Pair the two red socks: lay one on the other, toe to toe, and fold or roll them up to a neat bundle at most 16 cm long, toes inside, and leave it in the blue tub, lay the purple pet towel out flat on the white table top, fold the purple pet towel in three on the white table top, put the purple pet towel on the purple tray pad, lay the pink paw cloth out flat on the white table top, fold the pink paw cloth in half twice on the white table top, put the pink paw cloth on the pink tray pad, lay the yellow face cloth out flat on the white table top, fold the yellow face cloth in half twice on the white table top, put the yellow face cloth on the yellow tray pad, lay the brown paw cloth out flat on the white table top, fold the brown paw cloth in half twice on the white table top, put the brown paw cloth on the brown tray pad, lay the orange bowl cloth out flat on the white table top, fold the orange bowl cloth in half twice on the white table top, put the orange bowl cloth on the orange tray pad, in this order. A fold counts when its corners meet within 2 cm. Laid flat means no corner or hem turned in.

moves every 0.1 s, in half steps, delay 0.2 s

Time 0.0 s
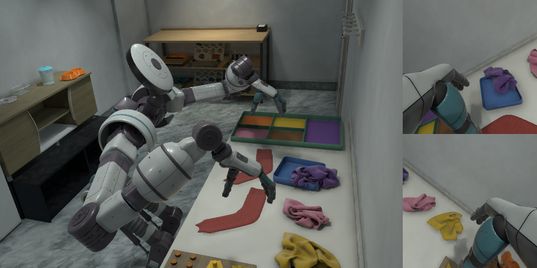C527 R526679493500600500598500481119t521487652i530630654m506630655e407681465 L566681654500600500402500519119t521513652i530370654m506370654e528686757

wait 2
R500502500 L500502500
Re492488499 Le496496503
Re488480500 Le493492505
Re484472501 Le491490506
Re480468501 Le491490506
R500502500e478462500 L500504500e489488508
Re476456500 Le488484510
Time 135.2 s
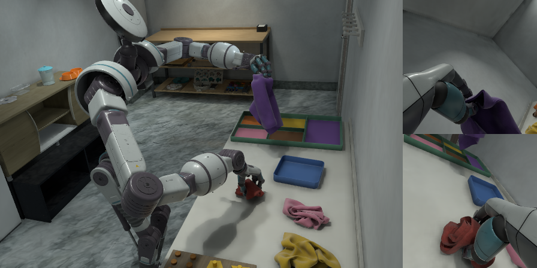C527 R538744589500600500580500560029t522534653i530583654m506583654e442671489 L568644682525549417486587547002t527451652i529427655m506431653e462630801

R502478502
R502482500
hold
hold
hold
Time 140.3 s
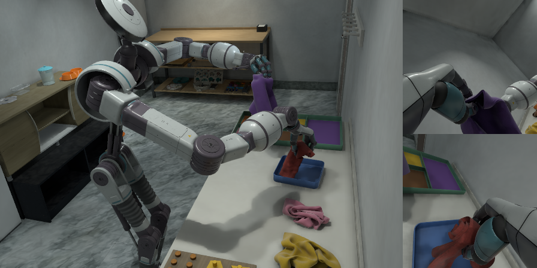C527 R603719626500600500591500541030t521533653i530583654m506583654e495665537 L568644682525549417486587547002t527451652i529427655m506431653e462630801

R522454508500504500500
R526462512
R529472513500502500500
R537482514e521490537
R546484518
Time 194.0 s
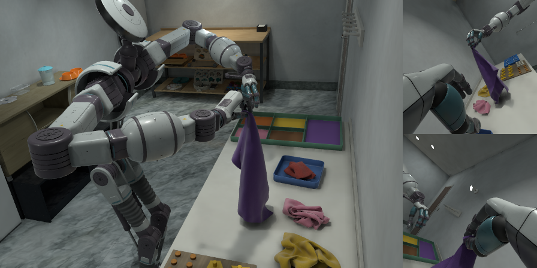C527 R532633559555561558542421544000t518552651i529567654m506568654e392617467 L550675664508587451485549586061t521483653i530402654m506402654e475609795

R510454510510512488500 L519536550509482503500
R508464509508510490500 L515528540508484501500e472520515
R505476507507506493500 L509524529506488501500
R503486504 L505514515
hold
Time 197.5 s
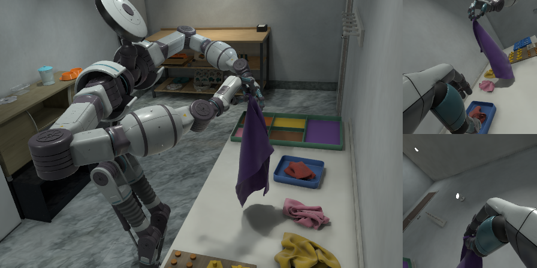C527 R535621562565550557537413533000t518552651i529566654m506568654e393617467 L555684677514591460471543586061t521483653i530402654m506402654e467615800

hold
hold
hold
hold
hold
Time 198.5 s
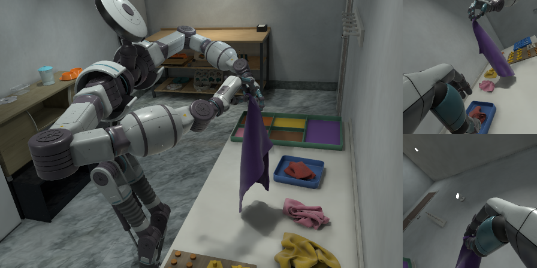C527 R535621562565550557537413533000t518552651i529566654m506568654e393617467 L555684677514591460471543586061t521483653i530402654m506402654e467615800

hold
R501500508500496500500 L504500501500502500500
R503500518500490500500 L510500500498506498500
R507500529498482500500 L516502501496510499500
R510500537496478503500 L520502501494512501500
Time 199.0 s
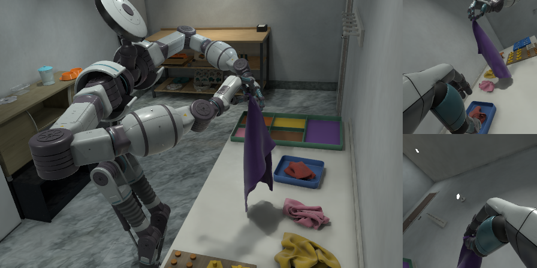C527 R535621564563550559536413534000t518552651i529566654m506568654e394617467 L555684677513590459473543586061t521483653i530402654m506402654e468615799

R511498543496474503500 L522500500492514501500
R512498545496472503500 L525500502492514499500
R510500547496470503500 L525500502491514497500
R511500549498470500500 L524498500492516499500
R512500549498472500500 L524500500492516499500
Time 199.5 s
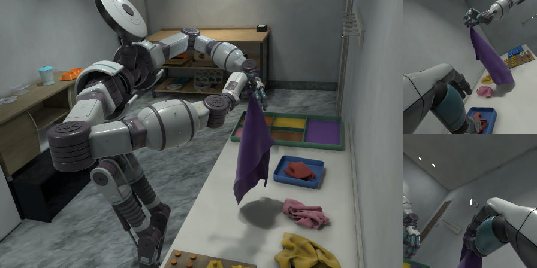C527 R537621576547553571528415544000t518552651i529566654m506568654e409611468 L561684677508587452484549586061t521483653i530402654m506402654e474617796

R512498549496472503500 L524500500492516499500
R512498549496470503500 L524500500492514499500
R511498549498470502500 L522500500492514499500
R511500549498472500500 L522502500492516499500
R510498547498472500500e576474529 L524498500492516499500
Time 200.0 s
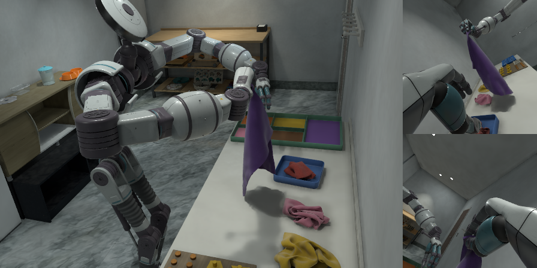C527 R539621589526555579517416552000t518552651i529566654m506568654e429605473 L567683676502583445496555583061t521483653i530402654m506402654e483620791

R512498545496474503500 L522498500492514499500
R511500543496476503500 L520500501494512499500
R508502535498480500500 L514502500494510499500
R504500526500484500500 L512498500496508499500
hold
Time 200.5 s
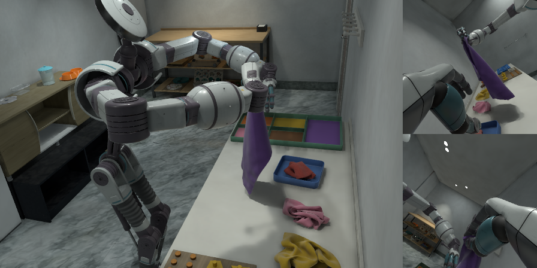C527 R541621600508557582505418557000t518552651i529566654m506568654e447600480 L572683676495579439507561579061t521483653i530402654m506402654e491622785

hold
R498498498
hold
hold
L502502500
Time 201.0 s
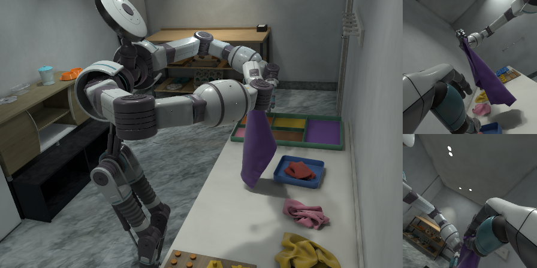C527 R540620602505557582503418557000t518552651i529566654m506568654e449600481 L572683676494579439509562578061t521483653i530402654m506402654e492622784

hold
hold
hold
hold
hold
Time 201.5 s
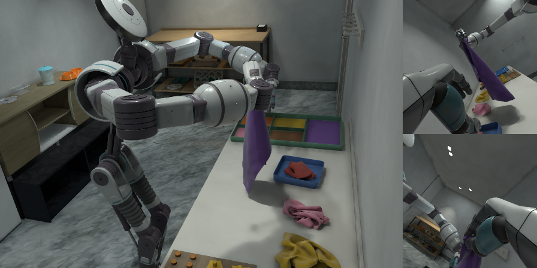C527 R541620602505557582503418557000t518552651i529566654m506568654e449600481 L573683676494579439508562578061t521483653i530402654m506402654e492622784

hold
hold
hold
R500500500
hold
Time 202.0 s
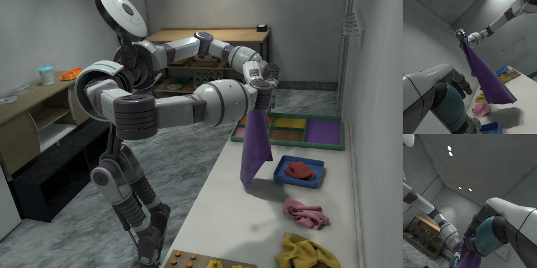C527 R541621602505557582503418557000t518552651i529566654m506568654e449600481 L573683676494579439508562578061t521483653i530402654m506402654e492622784

hold
hold
hold
hold
hold
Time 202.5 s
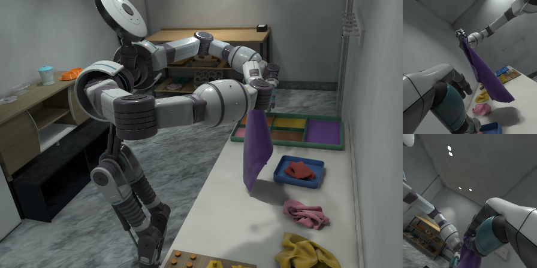C527 R541621602505557582503418557000t518552651i529566654m506568654e449600481 L573683676494579439508562578061t521483653i530402654m506402654e492622784

hold
hold
hold
hold
hold
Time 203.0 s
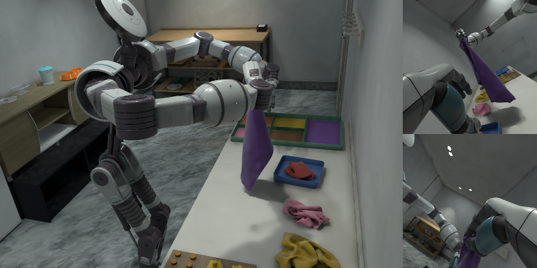C527 R541621602505557582503418557000t518552651i529566654m506568654e449600481 L573683676494579439508562578061t521483653i530402654m506402654e492622784

hold
hold
hold
hold
hold
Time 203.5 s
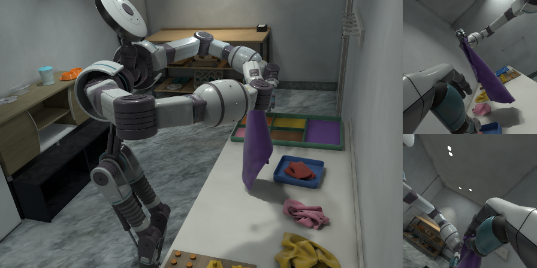C527 R541621602505557582503418557000t518552651i529566654m506568654e449600481 L573683676494579439508562578061t521483653i530402654m506402654e492622784

hold
hold
hold
hold
hold
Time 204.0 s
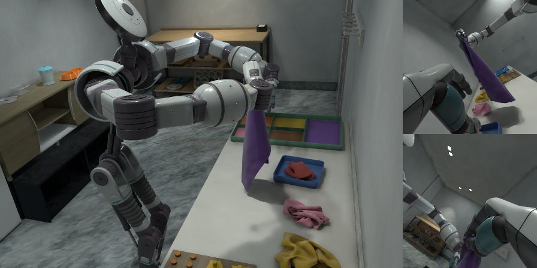C527 R541621602505557582503418557000t518552651i529566654m506568654e449600481 L573683676494579439508562578061t521483653i530402654m506402654e492622784

hold
hold
hold
hold
hold
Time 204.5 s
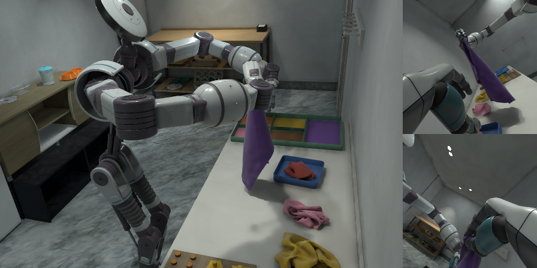C527 R541621602505557582503418557000t518552651i529566654m506568654e449600481 L573683676494579439508562578061t521483653i530402654m506402654e492622784

hold
hold
hold
hold
hold
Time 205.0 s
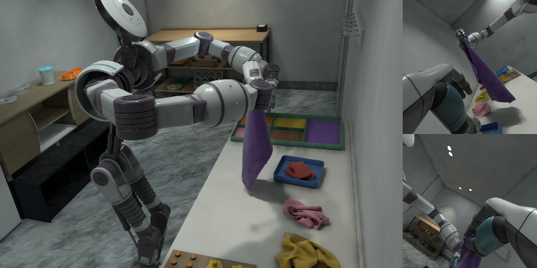C527 R541621602505557582503418557000t518552651i529566654m506568654e449600481 L573683676494579439508562578061t521483653i530402654m506402654e492622784

hold
hold
hold
hold
hold
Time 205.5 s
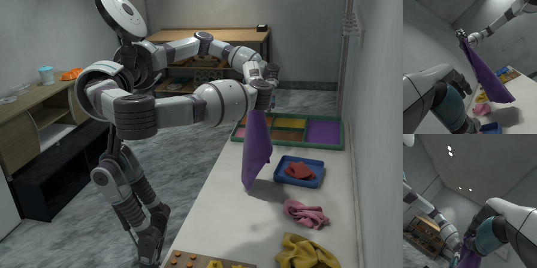C527 R541621602505557582503418557000t518552651i529566654m506568654e449600481 L573683676494579439508562578061t521483653i530402654m506402654e492622784

hold
hold
hold
hold
hold
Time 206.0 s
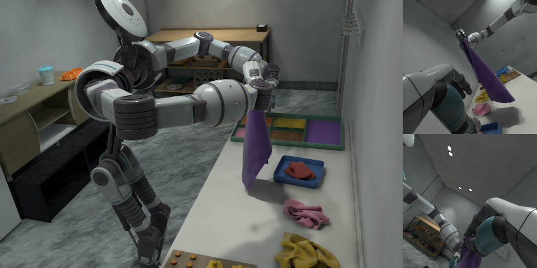C527 R541621602505557582503418557000t518552651i529566654m506568654e449600481 L573683676494579439508562578061t521483653i530402654m506402654e492622784

hold
hold
hold
hold
hold
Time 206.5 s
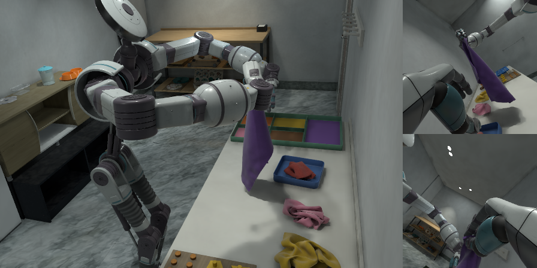C527 R541621602505557582503418557000t518552651i529566654m506568654e449600481 L573683676494579439508562578061t521483653i530402654m506402654e492622784

hold
hold
hold
hold
hold
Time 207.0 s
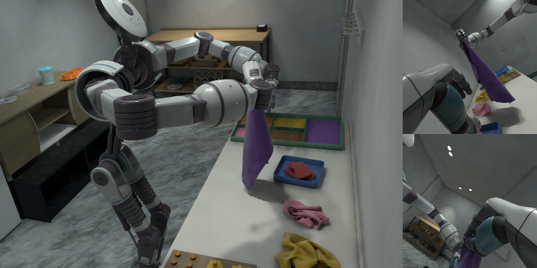C527 R541621602505557582503418557000t518552651i529566654m506568654e449600481 L573683676494579439508562578061t521483653i530402654m506402654e492622784

hold
hold
L500500500499498506500t500498500i500501500m500501500
L500498498496494513500t500495500i500505500m500505500
L499496496495490517500t500495500i500508500m500508500
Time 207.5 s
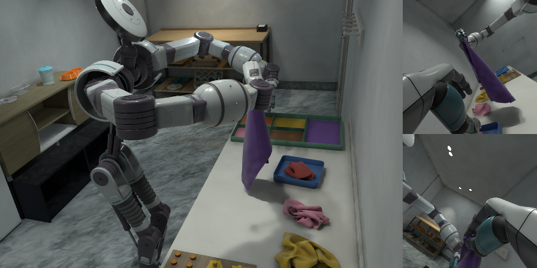C527 R541621602505557582503418557000t518552651i529566654m506568654e449600481 L573683676493579438507562578060t521482653i530402654m506402654e492622784

L497494494494488521500t500495500i500505500m500505500
L497494492492486526500t500496500i500505500m500505500e495498505
L496494490491484528500t500496500i500503500m500503500
L496494487491484528500t500496500i500503500m500503500
L493494485491484528500t500496499i500502500m500501500
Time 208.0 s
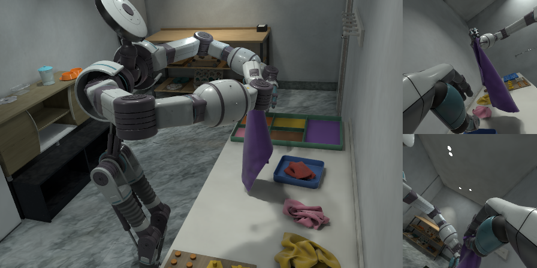C527 R541621602505557582503418557000t518552651i529566654m506568654e449600481 L572681674485572433485566574045t522476654i530410654m506410654e491623785

L493494483493482528500t500488498i500507499m500504499
L493492481493482528500t500499500i501500500m500500501
L493492481491484528500i500499500
L492494479491484528500m500498501
L492494477491482528500
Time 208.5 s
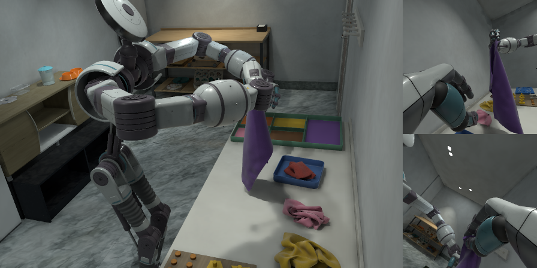C527 R541620602505557582503418557000t518552651i529566654m506568654e449600481 L570679670479563426460564566035t522468653i530414654m506413654e489624787

L490492475491482528500
L490494477491482528500
L490492475493484528500
L490492475493484528500
L489492473491482528500
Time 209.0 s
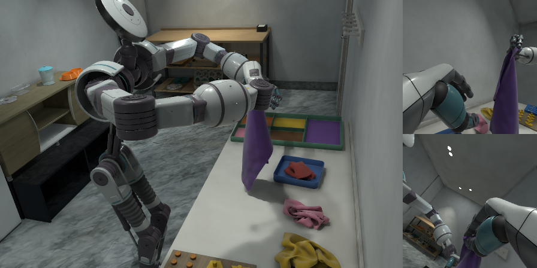C527 R541621602505557582503418557000t518552651i529566654m506568654e449600481 L567677662475550417433553552040t522472653i530412654m506411655e486626789

L489492473491482528500
L487492472491484528500
L486490468492484526500
L486492466493482528500e494508503
L485490462491482528500
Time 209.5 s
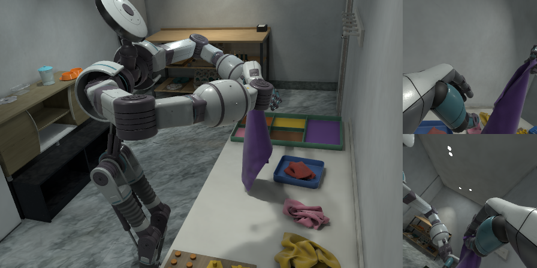C527 R541621602505557582503418557000t518552651i529566654m506568654e449600481 L564674655477537410415537537040t522472653i530412654m506411655e483628790

L485490458491482528500
L482490456493484528500
L483490458492484526500e492546499
L488492468493488517500
L492498479496492511500
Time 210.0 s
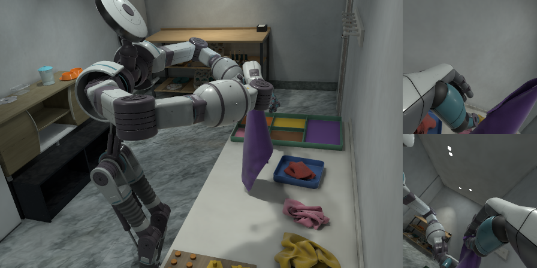C527 R541620602505557582503418557000t518552651i529566654m506568654e449600481 L561670644483525405403515521040t522472653i530412654m506411655e482634790

L496496489497496507500
L494498489497498507500
L493496481497498507500
L492500479499498506500
L496498490499496506500e476574492
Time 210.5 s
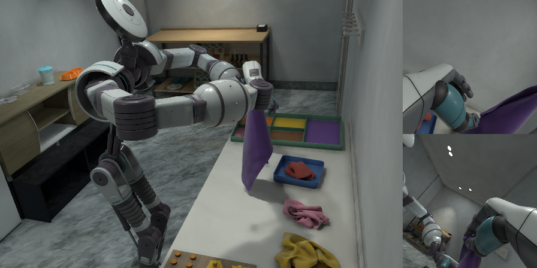C527 R541620602505557582503418557000t518552651i529566654m506568654e449600481 L559669639485521403402508517040t522472653i530412654m506411655e480645789

L499496492497494507500e474576488
L496496487496492511500
L496496487495492509500
hold
hold
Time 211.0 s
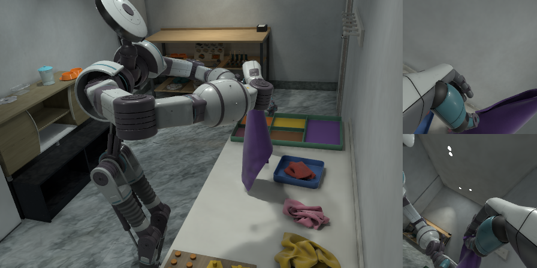C527 R541621602505557582503418557000t518552651i529566654m506568654e449600481 L557669635488518402401500512040t522472653i530412654m506411655e474665786

L502500500500500500500
L500502500
hold
hold
hold
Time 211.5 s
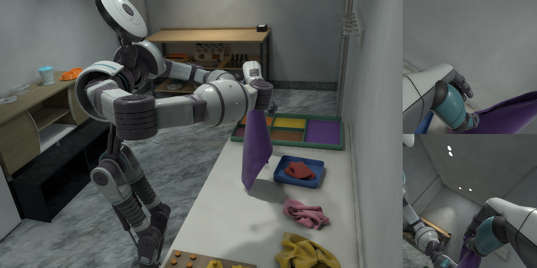C527 R541621602505557582503418557000t518552651i529566654m506568654e449600481 L558669635489518402401500511040t522472653i530412654m506411655e474667785

hold
hold
L501502492m500501500
L499502484t500499500m500502500
L500504476i500501501
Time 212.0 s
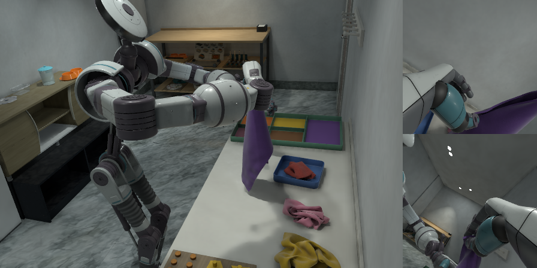C527 R541620602505557582503418557000t518552651i529566654m506568654e449600481 L558669635489518402401500511040t522472653i530412654m506411655e474667785

L499504472t500498500m500502500
L498506466t500498500i501500500
L497508462t500493499i500503499m500503499
L497506462t500499500m500501500
L497506462t500496499i500505499m500502499
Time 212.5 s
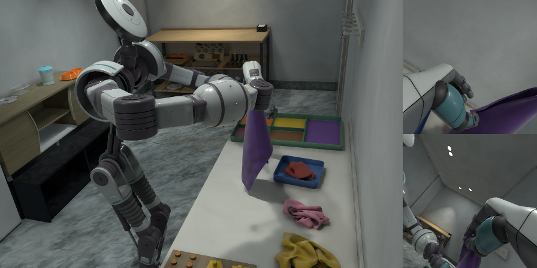C527 R541621602505557582503418557000t518552651i529566654m506568654e449600481 L557670627489518402401500512035t522469653i530413655m506414655e476677778

L498508464t500501500i500500501m500501500
L498506468i500499500
L499504474t500496500i500501500m500502500
L501502480t500501500i500501500m500501500
L500502490t500497500i500503500
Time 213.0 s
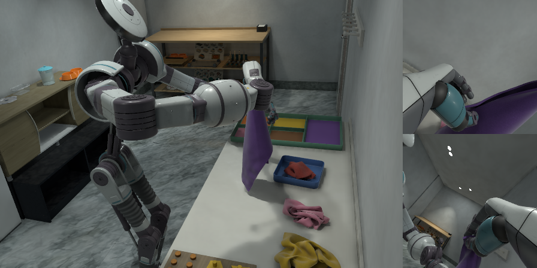C527 R541621602505557582503418557000t518552651i529566654m506568654e449600481 L557672618489518402401500512031t522467653i530416654m506416654e478686769

Lt499502500i500500501
hold
Li500499500
hold
Lt500498500i500505499m500503500
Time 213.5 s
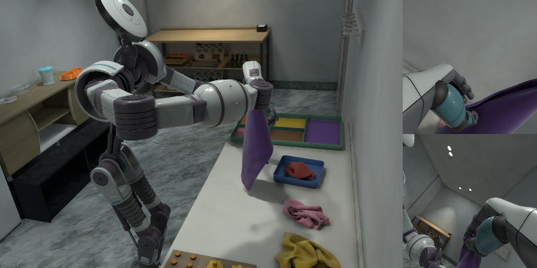C527 R541621602505557582503418557000t518552651i529566654m506568654e449600481 L557672616489518402401500511030t521467653i530417655m506417654e478688768

Lt500496500i500505500m500504500
Lm500504500
Lt500500501i500499500m500499500
Lt500495499i500504499m500502500
Lt500501500i500501500m500501500
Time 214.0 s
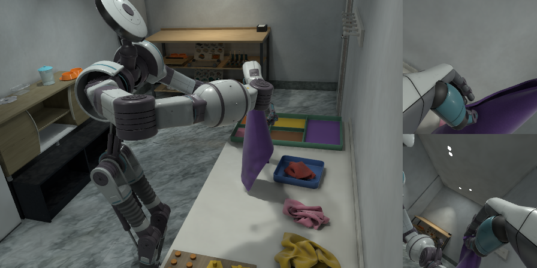C527 R541621602505557582503418557000t518552651i529566654m506568654e449600481 L557672616489518402401500511023t521464653i530421655m506421654e478688768

Lt500498500i500501500m500501500
Lt501492498i500504499m500502499
Lt500499500i500502500m500502500
Lt500497500i500503500m500504500
Li500502501
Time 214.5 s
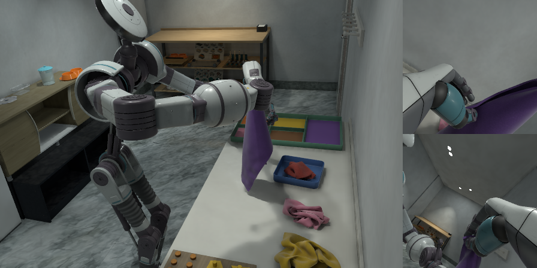C527 R541621602505557582503418557000t518552651i529566654m506568654e449600481 L557672616489518402401500511014t522458652i530425654m506423654e478688768

Lm500503501
Lt500496499i500503499m500501499
Lt501484495i500510496m500506498
Lt503474490i500517493m500509496
Lt503475490i499516494m500509497
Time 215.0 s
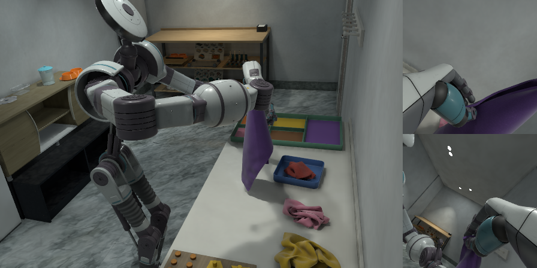C527 R541621602505557582503418557000t518552651i529566654m506568654e449600481 L557672616489518402401500511005t522454651i530430653m506427653e478688768

Li499515494
Lt502478491i499516494m500503499
Lt503477491i500517494m500504499
Li500518493
Lt503476490m500505498
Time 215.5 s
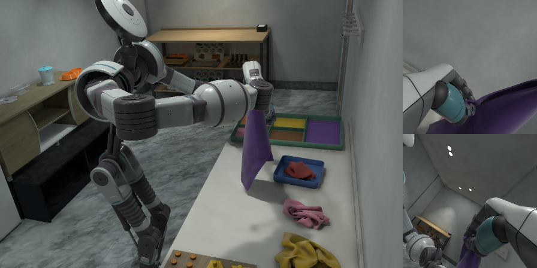C527 R541621602505557582503418557000t518552651i529566654m506568654e449600481 L557672616489518402401500511000t522450651i530431653m506434652e478688768

Li499519492m501505498
Lt502475489
hold
Li499520492m500505498
hold
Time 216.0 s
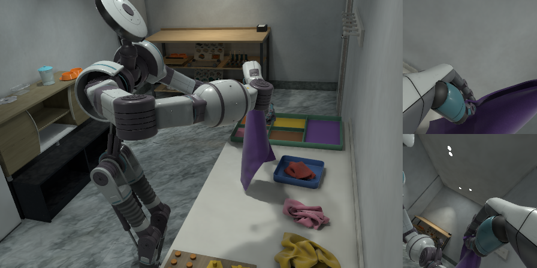C527 R541621602505557582503418557000t518552651i529566654m506568654e449600481 L557672616489518402401500511000t523449651i530431654m507435652e478688768

hold
Lt502474489
hold
hold
Li497520492m500506498
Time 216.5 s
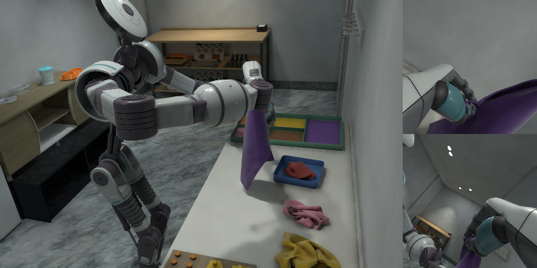C527 R541621602505557582503418557000t518552651i529566654m506568654e449600481 L557672616489518402401500511000t523450652i532432654m506436652e478688768

hold
Lt502473488
Li499521491
Lm501505497
Lt503472488
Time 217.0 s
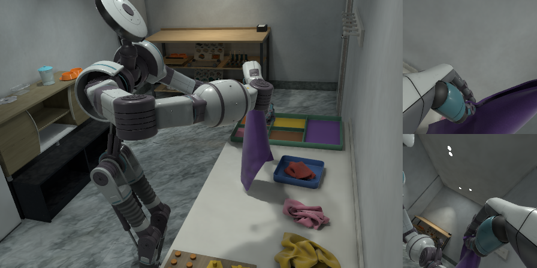C527 R541621602505557582503418557000t518552651i529566654m506568654e449600481 L557672616489518402401500511000t522450652i531433654m505437652e478688768

Lm501506497
Li494518492
hold
Li495519491
Lt504473488i498521491
